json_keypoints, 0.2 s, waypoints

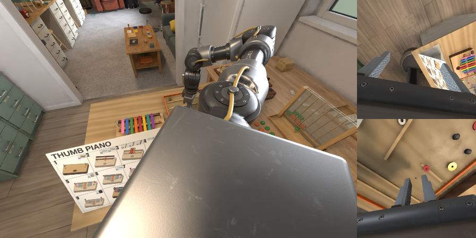R 244 -596 882, 0 0 -100, -6 100 0, 23. L 625 108 1249, 0 0 -100, 0 -100 0, 110. Head -66 52. Camera 81 -69 1467, 25 -56 -79, -91 -41 0
{"right": {"points": [243.7, -596.4, 1001.8, 245.2, -617.5, 881.8, 242.8, -574.6, 881.9]}, "left": {"points": [624.5, 108.2, 1369.4, 624.5, 43.2, 1249.4, 624.5, 173.2, 1249.5]}, "head": [-1.153, 0.906]}

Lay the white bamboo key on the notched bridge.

{"right": {"points": [219.5, -610.8, 996.6, 216.7, -632.2, 876.6, 221.0, -589.4, 876.6]}, "left": {"points": [624.5, 107.9, 1369.2, 624.5, 42.9, 1249.2, 624.5, 172.9, 1249.2]}, "head": [-1.151, 0.906]}
